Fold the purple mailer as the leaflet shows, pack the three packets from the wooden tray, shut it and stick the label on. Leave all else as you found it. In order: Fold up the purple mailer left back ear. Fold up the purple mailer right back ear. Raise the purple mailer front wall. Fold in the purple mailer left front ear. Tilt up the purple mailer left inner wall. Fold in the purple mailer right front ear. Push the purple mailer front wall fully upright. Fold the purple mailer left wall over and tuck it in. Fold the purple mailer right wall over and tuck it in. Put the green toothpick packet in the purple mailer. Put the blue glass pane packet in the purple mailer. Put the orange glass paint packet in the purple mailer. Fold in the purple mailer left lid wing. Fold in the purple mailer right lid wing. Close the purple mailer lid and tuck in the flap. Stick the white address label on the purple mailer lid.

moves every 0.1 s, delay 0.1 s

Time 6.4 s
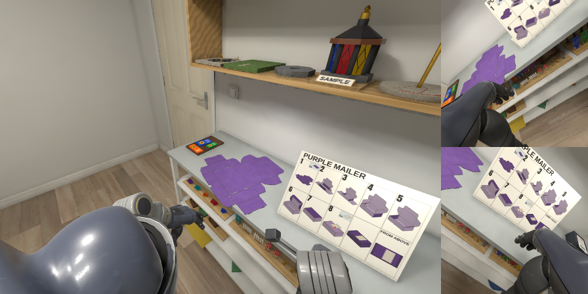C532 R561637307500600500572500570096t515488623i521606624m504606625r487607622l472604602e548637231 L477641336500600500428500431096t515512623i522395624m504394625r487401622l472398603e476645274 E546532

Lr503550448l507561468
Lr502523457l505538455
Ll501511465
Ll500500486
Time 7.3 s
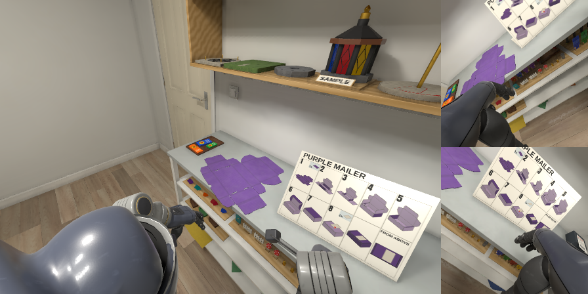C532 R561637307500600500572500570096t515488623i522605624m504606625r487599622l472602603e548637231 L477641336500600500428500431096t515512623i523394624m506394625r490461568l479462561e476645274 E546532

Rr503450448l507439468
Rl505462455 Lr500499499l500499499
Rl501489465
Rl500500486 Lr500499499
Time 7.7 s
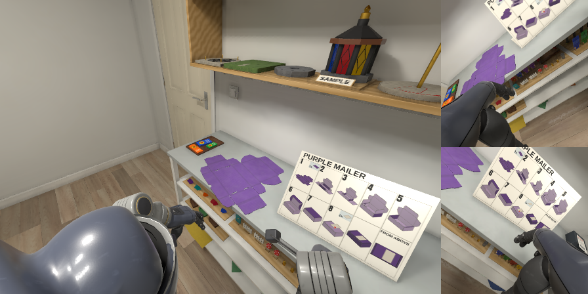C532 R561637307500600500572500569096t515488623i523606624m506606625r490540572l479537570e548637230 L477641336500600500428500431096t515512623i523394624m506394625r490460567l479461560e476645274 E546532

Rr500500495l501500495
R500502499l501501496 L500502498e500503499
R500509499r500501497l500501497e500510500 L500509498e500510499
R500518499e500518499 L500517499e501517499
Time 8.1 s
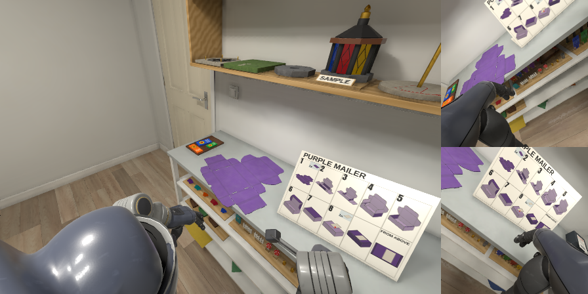C532 R561637307500600500572500570096t515488623i523606624m506606625r490540567l479539560e548637231 L477641336500600500428500431096t515512623i523394624m506394625r490460566l479461560e476645274 E546532

R500522499e500521498 L500522499e501520498
R500521499e500521499 L500522499e501520498
R500517498e500519502 L500517498e499520502
R500509498e500513502 L500508498e498514504
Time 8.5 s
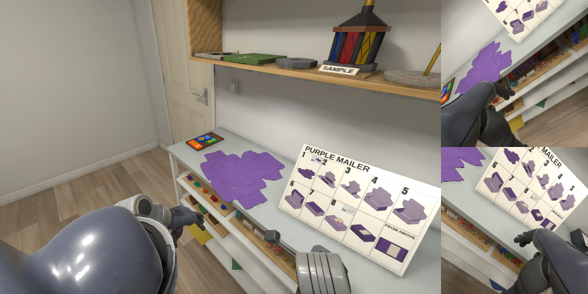C532 R561638307500600500572500570096t515488623i523606624m506606625r490541566l479539559e548637230 L477642336500600500428500431096t515512623i523394624m506394625r490460566l479461560e476644273 E546532

hold
hold
hold
hold
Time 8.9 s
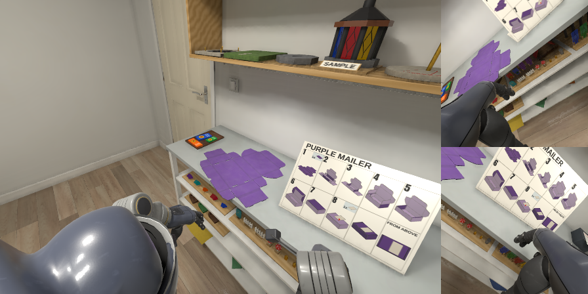C532 R561637307500600500572500570096t515488623i523606624m506606625r490541566l479539559e548637231 L477640336500600500428500431096t515512623i523394624m506394625r490460566l479461560e476645274 E546532

L500500499
B500502500
B501506500
B501511500
B502516499
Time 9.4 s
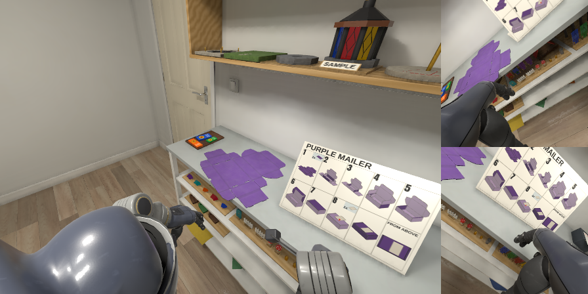C532 R561637307500600500572500570096t515488623i523606624m506606625r490541566l479539559e547638231 L477641337500600500428500431096t515512623i523394624m506394625r490460566l479461560e475645275 E546532

B502521499
B503526499
B503531499
B504535499
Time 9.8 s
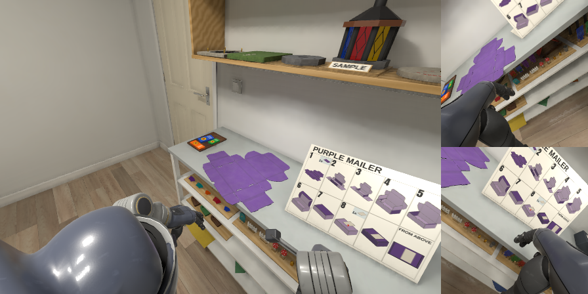C532 R561637307500600500572500570096t515488623i523606624m506606625r490541566l479539559e548637231 L477641337500600500428500431096t515512623i523394624m506394625r490460566l479461560e475645274 E546532

B504539499
B505544499
B505548498
B506551498
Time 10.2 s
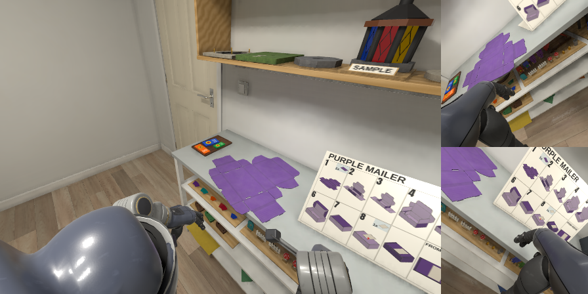C532 R561637307500600500572500570096t515488623i523606624m506606625r490541566l479539559e548638231 L477641337500600500428500431096t515512623i523394624m506394625r490460566l479461560e475645275 E546532

B506554498
B506558498
B506560498
B507562498
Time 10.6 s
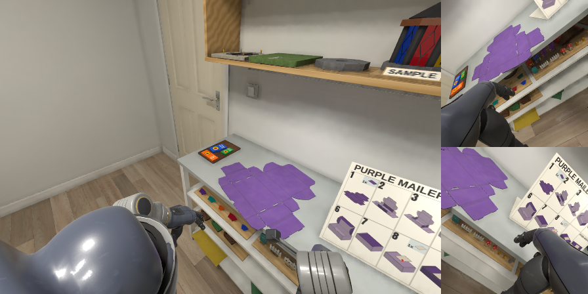C532 R561637307500600500572500570096t515488623i523606624m506606625r490541566l479539559e548637231 L477641337500600500428500431096t515512623i523394624m506394625r490460566l479461560e475645274 E546532

B507564498
B507566498
B507567498
B508568498
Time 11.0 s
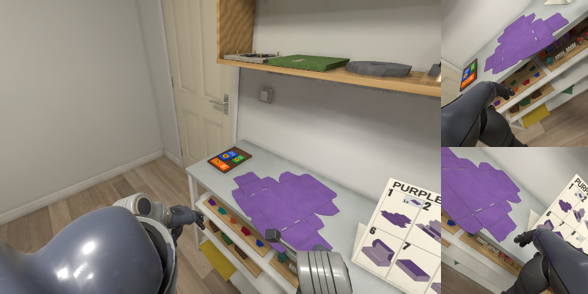C532 R561637307500600500572500570096t515488623i523606624m506606625r490541566l479539559e548637231 L477641336500600500428500431096t515512623i523394624m506394625r490460566l479461560e476645274 E546532

B508569497
B507569497
B507568498
B507567498
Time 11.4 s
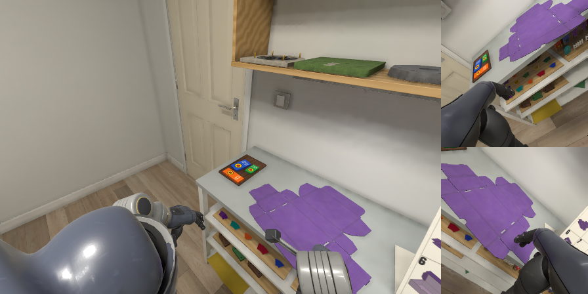C532 R561637307500600500572500570096t515488623i523606624m506606625r490541566l479539559e548637230 L477641336500600500428500431096t515512623i523394624m506394625r490460566l479461560e476645274 E546532

R500499498 B507565498
B507564498
B507562498
B507560498
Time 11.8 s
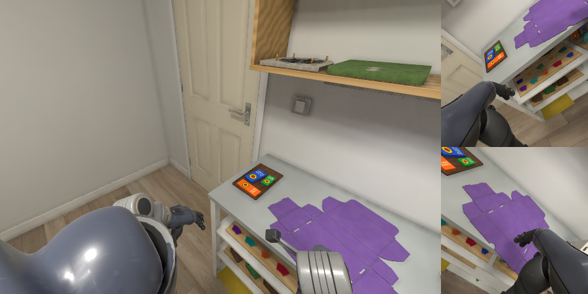C532 R561637307500600500572500570096t515488623i523606624m506606625r490541566l479539559e548637230 L477641336500600500428500431096t515512623i523394624m506394625r490460566l479461560e476645274 E546532

B506558498
B506555498
B506551498
B505547499
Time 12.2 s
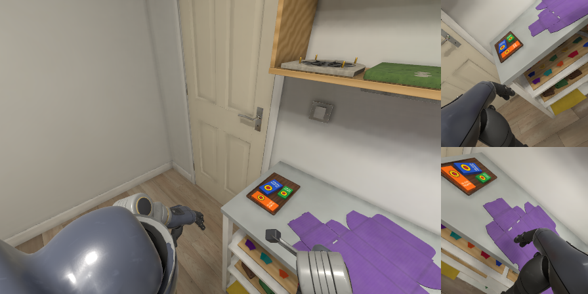C532 R561637307500600500572500570096t515488623i523606624m506606625r490541566l479539559e548637230 L478641336500600500428500431096t515512623i523394624m506394625r490460566l479461560e476645274 E546532

B504543499
B504539498
B504535498
B504531499
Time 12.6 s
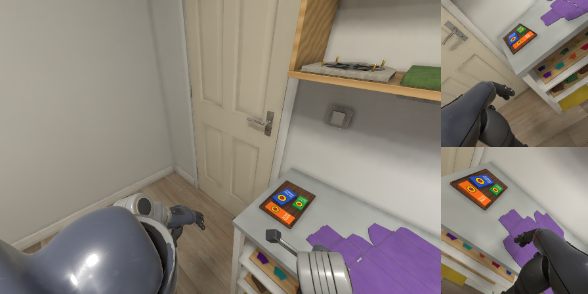C532 R561637307500600500572500569096t515488623i523606624m506606625r490541566l479539559e548637230 L478641336500600500428500431096t515512623i523394624m506394625r490460566l479461560e476645274 E546532

B503526500
B502521500
B502516499
B501511499
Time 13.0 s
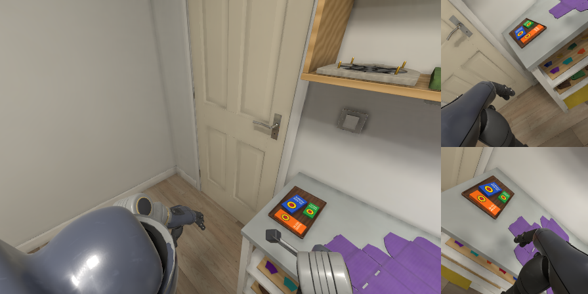C532 R561637307500600500572500569096t515488623i523606624m506606625r490541566l479539559e548637230 L478641336500600500428500431096t515512623i523394624m506394625r490460566l479461560e476645273 E546532

B500506500
hold
hold
hold
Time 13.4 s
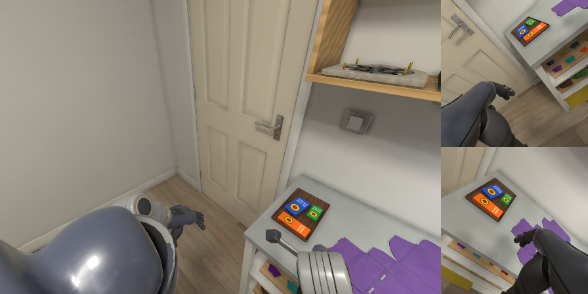C532 R561637307500600500572500569096t515488623i523606624m506606625r490541566l479539559e548638230 L478641336500600500428500431096t515512623i523394624m506394625r490460566l479461560e476645274 E546532

hold
hold
E492504
E469516
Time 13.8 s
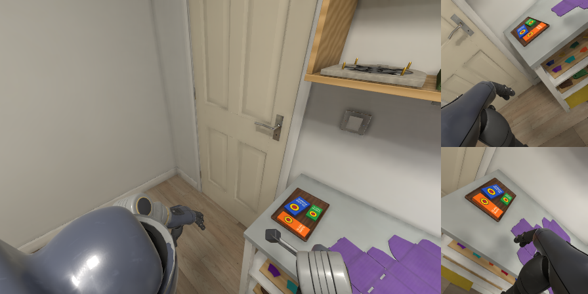C532 R561637307500600500572500570096t515488623i523606624m506606625r490541566l479539559e548637231 L477641336500600500428500431096t515512623i523394624m506394625r490460566l479461560e476645274 E546532

E436533
E404549
E382560
E376563
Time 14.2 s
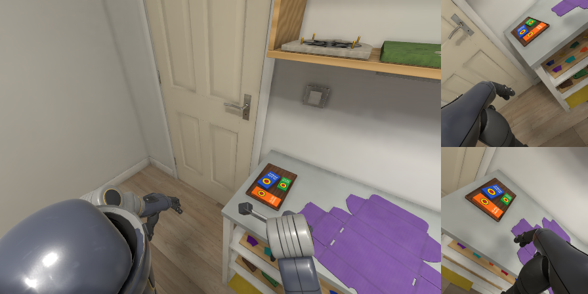C539 R542634319500600500555500584096t515488623i523606624m506606625r490541566l479539559e546635241 L454638328500600500445500416096t515512623i523394624m506394625r490460566l479461560e466643267 E533538

E388557
E415543
E451526
hold
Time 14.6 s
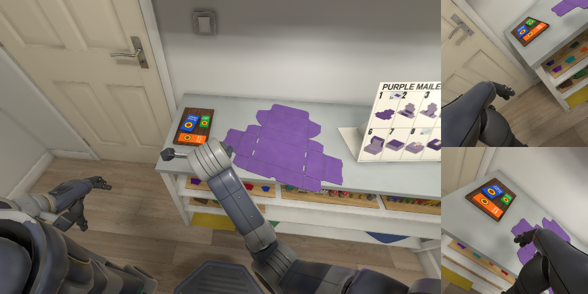C553 R494629328500600500508500600096t515488623i523606624m506606625r490541566l479539559e535629262 L412633295500600500492500400096t515512623i523394624m506394625r490460566l479461560e452637247 E505553

hold
hold
hold
hold
hold
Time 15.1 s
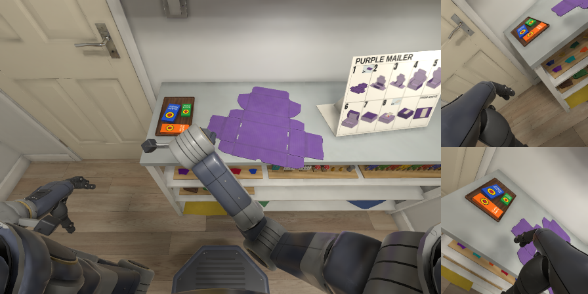C556 R487628328500600500501500600096t515488623i523606624m506606625r490541566l479539559e532629264 L407632288500600500499500400096t515512623i523394624m506394625r490460566l479461560e450636243 E500555

B500498500
B498489501
B496475502
B494461503
B493451503
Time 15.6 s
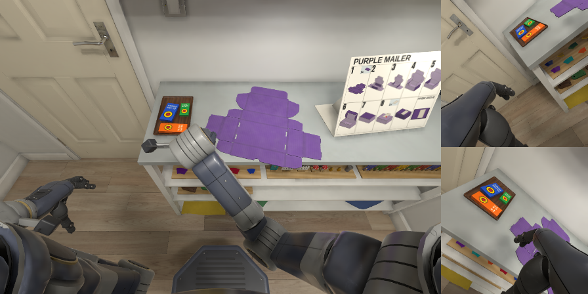C556 R488628327501600500501500600096t515488623i523606624m506606625r490541566l479539559e535629264 L408632288501600500499500400096t515512623i523394624m506394625r490460566l479461560e453636243 E500555

B492446504
B492447504
B492454503
B494465502
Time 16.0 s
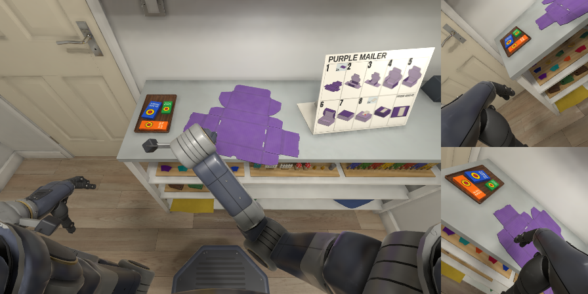C556 R487628328500600500501500600096t515488623i523606624m506606625r490541566l479539559e531629264 L407631288500600500499500400096t515512623i523394624m506394625r490460566l479461560e450636243 E500555

B497479502
hold
hold
hold
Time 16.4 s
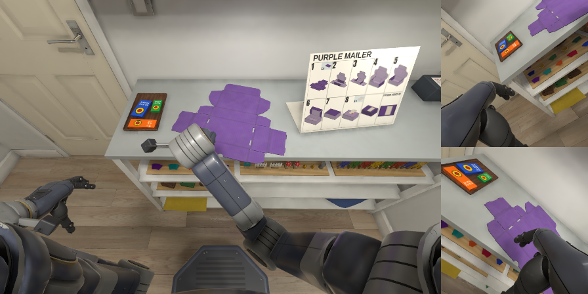C556 R486628328500600500501500600096t515488623i523606624m506606625r490541566l479539559e530629265 L406631288500600500499500400096t515512623i523394624m506394625r490460566l479461560e449636244 E500555

hold
hold
hold
hold
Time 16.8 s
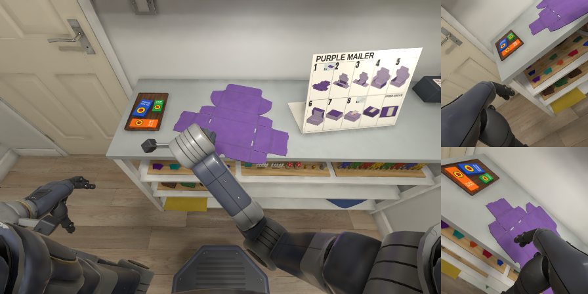C556 R487628327500600500501500600096t515488623i523606624m506606625r490541566l479539559e532629264 L407632288500600500499500400096t515512623i523394624m506394625r490460566l479461560e451636243 E500555

hold
hold
hold
R509500503500501500500 L509500512t500494501i500510501m500507500
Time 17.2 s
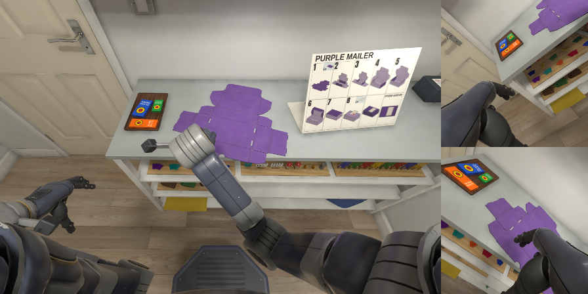C556 R487628328500600500501500600096t515488623i523606624m506606625r490541566l479539559e532629264 L407632288500600500499500400096t515512623i523394624m506394625r490460566l479461560e451636243 E500555

R517502508500502500500 L516501525499501500500t500488501i500515501m500512500
R523503512499503501500 L522502535498502500500t500488501i501513500m500512500
R526504513499504501500 L524502540498502501500t500487500i501511500m500512500
R528504514499505500500 L525502542499502501500t500488500i500512500m500512500
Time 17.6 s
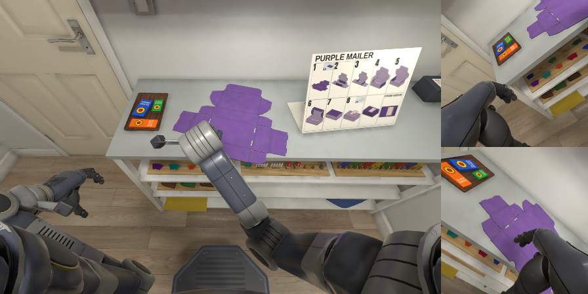C556 R492629331500600499503501600096t515488623i523606624m506606625r490541566l479539559e534629265 L413633298500600498498498400080t515501624i523409625m506405625r490460566l479461560e450636243 E500555

R529504515499505500500 L525502542499502500500t500487500i500511500m500512500
R529504516499504500500 L526502542499502500500t500495500i500505500m500510500
R529504515499504500500 L526502543499502500500t500496500i500503500m500505500
R530504515499505500500 L525502543499502500500t500497500m500503500
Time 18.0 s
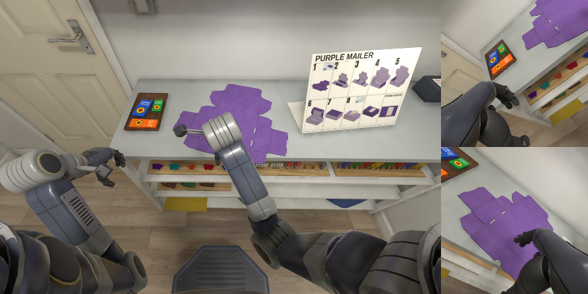C556 R505631338499600497510503599096t515488623i523606624m506606625r490541566l479539559e537630265 L424634317499600495495495400053t515488624i524421625m506419625r490460566l479461560e445636247 E500555

R529504515500505500500 L525502542499502500500t500496500
R529505515500504500500 L525502542499502500500t500495500i500503500m500504500r500500499l500500499
R529504515499504500500 L525502542499502500500t500499500i500501500m500501500
R530504515499504500500 L525502542499502500500i500499500
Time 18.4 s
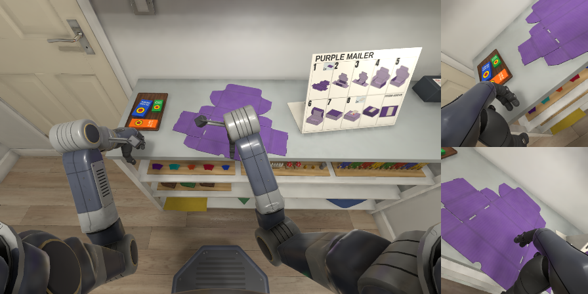C556 R517633345499600496517504598096t515488623i523606624m506606625r490541566l479539559e540630266 L434635336499600492491492401046t515484624i524423625m506423625r490460566l479461560e439634258 E500555

R529504515499505500500 L525502543499502501500t500501500i500499500
R529504515499505500500 L525502543499502500500i500499500
R529503516500504500500 L525502542499502500500
R529504516500504500500 L525502542499503500500
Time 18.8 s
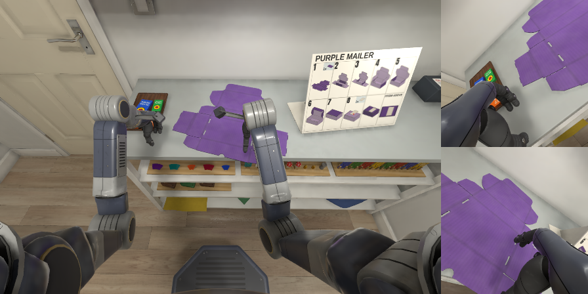C556 R530635351498600494524506597096t515488623i523606624m506606625r490541566l479539559e542629269 L446636355498599489488489401046t515484624i524423625m506423625r490460566l478461559e436628273 E500555

R529504515499505500500 L524502542499503500500e500478535
R529504515499505501500 L524502542499502500500
R529504515500504500500 L524502542499501500500
R529505515500504500500 L525502543499502500500
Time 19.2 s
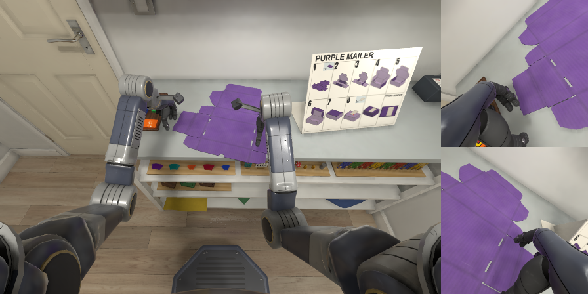C556 R543637359497600493530508595096t515488623i523606624m506606625r490541566l479539559e543628273 L456638373497599486485486402046t515484624i524422625m506423625r490460566l478461559e437619288 E500555

R528507514499505500500 L524502542499502500500l500500501
R523513511 L522506540499502499500
R517518507 L520511537
R512518504 L513518525500501500500
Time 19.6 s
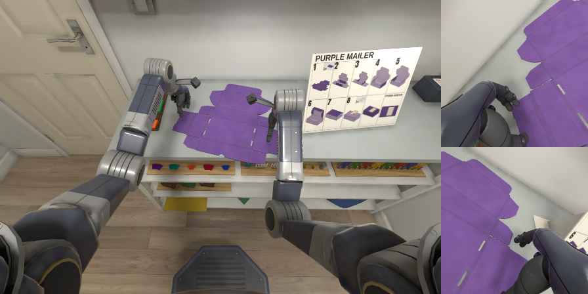C556 R554641365497600491536509593096t515488623i523606624m506606625r490541566l479539559e546626277 L467640392497598483482482403046t515484624i524422625m506423625r490460566l478461560e444605303 E500555

R508514502501501500500 L506522512
R503508500 L501516504
R500503499 L499506500
hold
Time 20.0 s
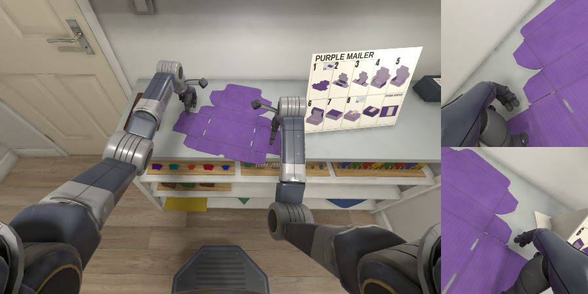C556 R558648366497600492536509593096t515488623i523606624m506606625r490541566l479539559e547627275 L471648399496598482481482404046t515484624i524422625m506423625r490460566l478461560e449597308 E500555

hold
hold
R500499499
R500498498
L500498498
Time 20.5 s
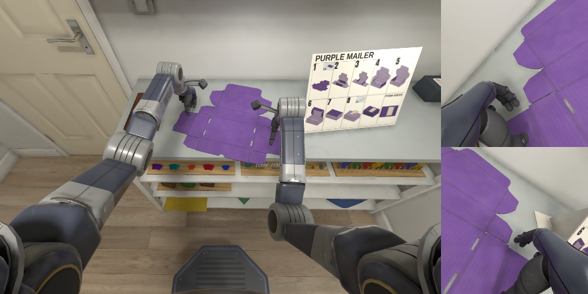C556 R558648366497600492536509593096t515488623i523606624m506606625r490541566l479539559e547628275 L471648400496598483481482403046t515484624i524422625m506423625r490460566l478461560e449598307 E500555

hold
R500499499
hold
hold
R500503499 L500507498
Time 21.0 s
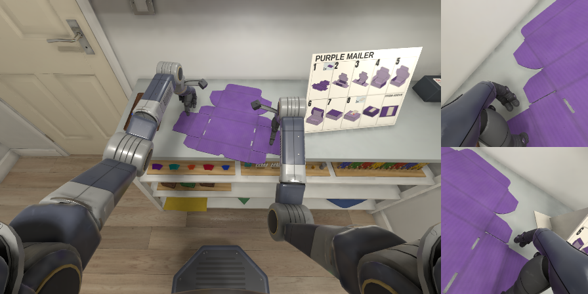C556 R558648366497600492536509593096t515488623i523606624m506606625r490541566l479539559e547628275 L471648399496598483481482403046t515484624i524422625m506423625r490460566l478461560e449598307 E500555

R500507499 L500514496
R498510498 L497513487500498500500
R496511497500499500500 L493506478501496500500
R493507493500497500500 L490502472501495500500
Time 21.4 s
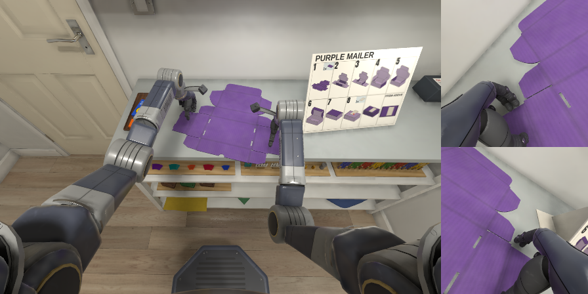C556 R557651366497600492536509593096t515488623i523606624m506606625r490541566l479539559e547628274 L470652396497598483483483403047t515484624i524422625m506423625r490460566l478461560e448601305 E500555

R490503489500495500500 L489502469499494500500m501500500
R489501486500493500500 L489502468499494500500
R488501485500493500500i501500500 L489502469499494500500
R488501485500492500500m501499500 L489502469498494500500
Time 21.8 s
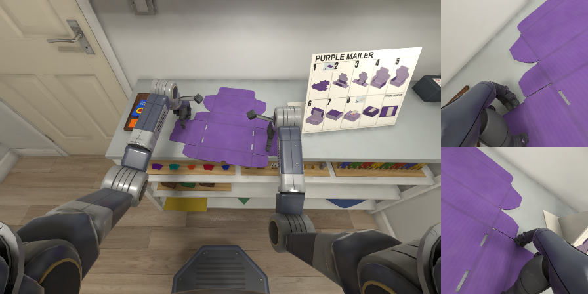C556 R553653362498600492529508595096t515488623i523606624m506607625r490541566l479539559e547630270 L465653384498599484491484402047t515484624i524422625m507422625r490460566l478461560e444614294 E500555

R489501485499492500500 L489502469498494500500i500501500
R490500485499493500500 L489502469499494500500
R490501487499493501500m501498501 L489502470499495500500
R492501489499494501500m500497501 L490501472498495500500m499500500
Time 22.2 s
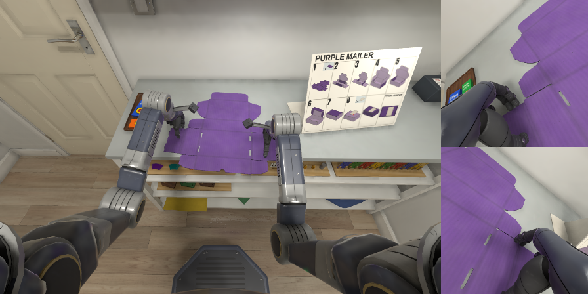C556 R549653356499600492518508598096t515488623i524606624m506608625r490541566l479539559e548632264 L461653371500599484500484401047t515484624i524422625m507422625r490460566l478461560e441623284 E500555

R493501490499495500500i500499500 L491501474498495501500
R495501492499496500500 L492501479499496501500
R496500494499497500500 L494501485499498500500m500501500
R499497497 L498496495500501499500e495501498
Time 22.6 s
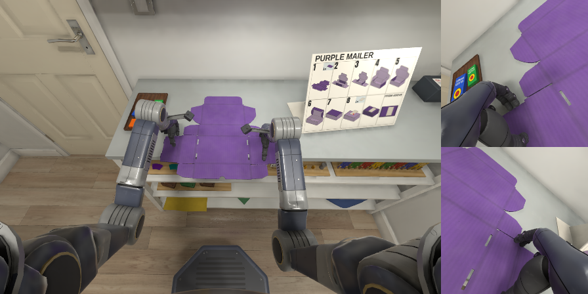C556 R546652353499600492511508599096t515488623i524605624m506607625r490541566l479539559e549633261 L457653362501599484506484401047t515484624i524422625m506422625r490460566l478461560e441628275 E500555

R501493500 L500491503503504498500
R496491498502499501500 L500490507507509497500
R487491494504497501500m500501500 L500493506509512496500
R481492490505496500500 L501495506510513495500
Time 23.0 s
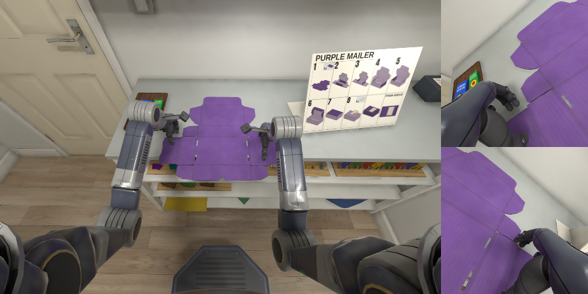C556 R544650351499600494509506599096t515488623i524605624m506605626r490541566l479539559e549633261 L457650363503599490497490401046t515484624i524423625m506423625r490460566l478461560e440628273 E500555

R478493488506496500500 L501496506511514495500
R477494488507496501500 L500497507511514495500m500499500
R477494488507496501500 L500497507511513495500
R477494488506496500500 L501497507510513495500
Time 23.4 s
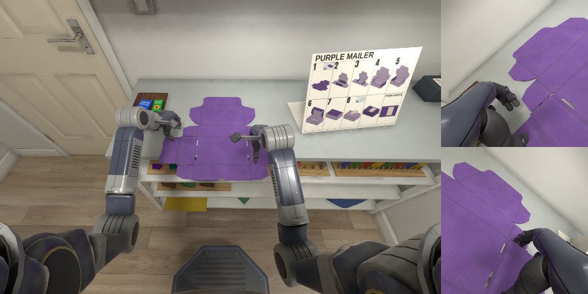C556 R535647347499600503503497600096t515488623i524605624m506606626r490541566l479539559e550635255 L458648367510599505476507403046t515484624i524423625m506422625r490460566l478461560e438630270 E500555

R477494488506496500500 L501497507510513495500
R477494488506496500500 L500497507511513495500
R477493488506496500500 L500497506511513495500
R477494488506496501500 L500497506511513495500
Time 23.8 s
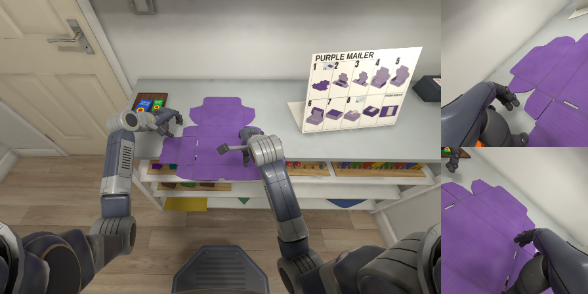C556 R524644343499599512497488599096t515488623i524605624m506606626r490541566l479539559e552636249 L458647371520596517458524413047t515484624i524423625m506422625r490460566l478461560e437630268 E500555

R477494487507496501500 L501498507511514495500
R478494488507496500500 L503499506511514495500
R478495488506496500500 L504500504510513495500
R482501490506496501500 L505501503510513495500
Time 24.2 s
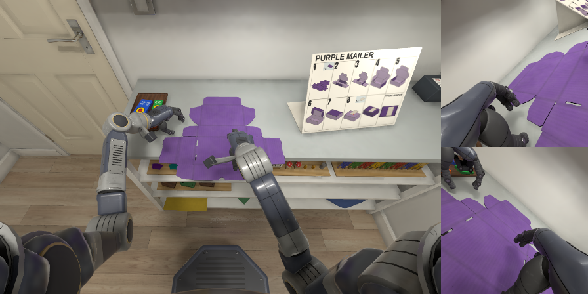C556 R514641338497597522491478597096t515488623i524605624m506606626r490541566l479539559e554636244 L459646375532591527444541428047t515484624i524423625m506422625r490460566l478461560e435629270 E500555

R487507492506496501500 L507502503511514495500
R494511495505496500500 L508503502511514495500
R499511497503497500500 L507503502510512495500
R501507498502499500500 L504501501506507497500
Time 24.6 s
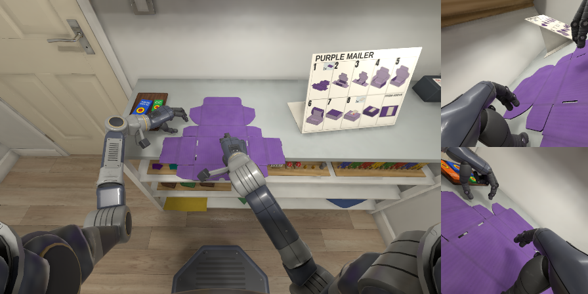C556 R509645336495595530485470594096t515488623i524605624m506606626r490541566l479539559e558636239 L463647376545583533435556448047t515484624i524423625m506422625r490460566l478461560e434627273 E500555

L502500499502503499500
hold
hold
R501508498502500501500 L502501499501500499500
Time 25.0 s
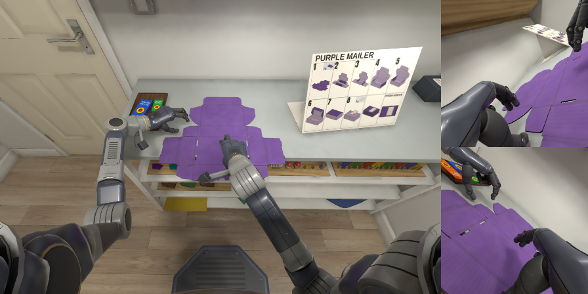C556 R509646336495595531485469594096t515488623i524605624m506606626r490541566l479539559e559636237 L463647377548581534434559453047t515484624i524423625m506422625r490460566l478461560e434626275 E500555

R502516497504500501500 L502502498
R502518497504500501500 L503502498501500499500
R502516497504500501500 L503501498502499498500
R502510498 L508501499502500497500
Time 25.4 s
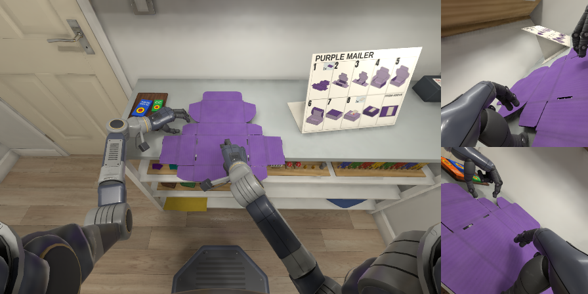C556 R510652335494593535485464592096t515488623i524605624m506606626r490541566l479539559e562636233 L464648376550579535435561454047t515484624i524423625m506422625r490460566l478461560e434627275 E500555

L513500501502500497500
R500500499 L515499502502500498500
R500500500499500500500 L514499501502500498500
R500499502493500498500 L508498500501500499500
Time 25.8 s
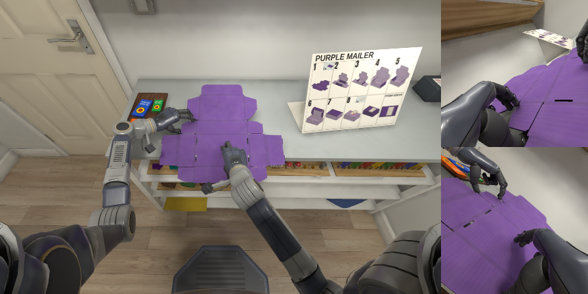C556 R510654335494593536485463592096t515488623i524605624m506606626r490541566l479539559e563635231 L470649377553576537438565456047t515484624i524423625m506422625r490460566l478461560e436628274 E500555

R500498504486500497500 L504498500499501501500
R500497505482500497500 L502498500499502502500
R500497505481500497500 L502498500499502502500
R499497504481500497500 L502498500499501502500
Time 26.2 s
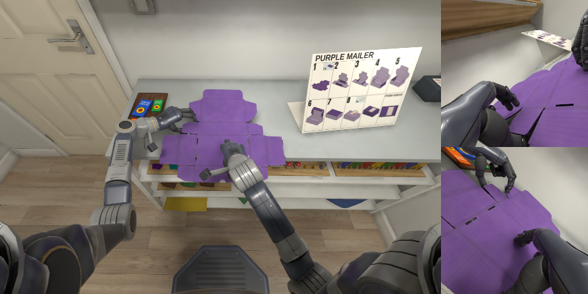C556 R510654336498599516485484598096t515488623i524605624m506606626r490541566l479539559e557636240 L471648377553577536436564457047t515484624i524423625m506422625r490460566l478461560e437627275 E500555

R499497503482500497500 L503497499498502502500
R500499501489500498500 L507492499497507505500t500499500
L511487500496511508500
L515486500495512509500
